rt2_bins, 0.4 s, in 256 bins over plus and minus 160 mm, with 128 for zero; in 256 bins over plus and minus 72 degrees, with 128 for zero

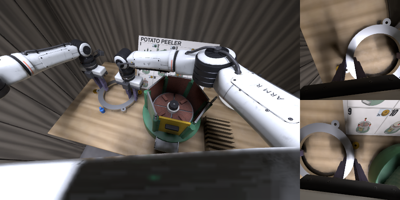R 496 79 30, -1 0 -100, -39 -92 0, 28. L 583 272 30, 0 0 -100, -39 -92 0, 28. Base. Head -3 56. Camera 142 -4 523, 56 -3 -83, -5 -100 0

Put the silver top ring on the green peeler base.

0 128 123 128 128 127 132 255 121 125 128 128 127 132 255 128 128 128 128 128
